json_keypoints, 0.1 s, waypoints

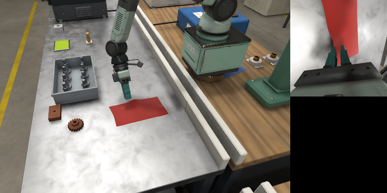R 122 -489 906, 48 7 -88, 88 2 48, 16. Camera 838 -609 1557, -71 21 -67, 27 96 1
{"arm": {"points": [64.9, -497.4, 1010.8, 106.3, -489.2, 897.1, 137.9, -488.5, 914.3]}}

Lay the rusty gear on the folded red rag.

{"arm": {"points": [70.3, -512.4, 1028.9, 100.4, -504.2, 908.9, 154.7, -503.0, 938.6]}}
